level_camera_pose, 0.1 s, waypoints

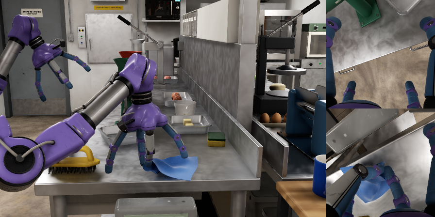R -46 379 964, 7 100 3, -30 0 95, 0, tips 0 -3 176, 115 0 177, 9 11 180, -115 0 177. L -411 217 1444, 49 85 16, 39 -5 -92, 195, tips 0 110 179, 110 0 179, 0 -110 179, -110 0 179. Camera 1308, 0 22 98, 100 0 0
R488595491507600503470500595000t500500500i500500500m500500500r500500500 L397554611549585516539495408195t500500500i500500500m500500500r500500500

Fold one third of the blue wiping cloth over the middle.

R488595490505600503469498595000t500516488m491467477
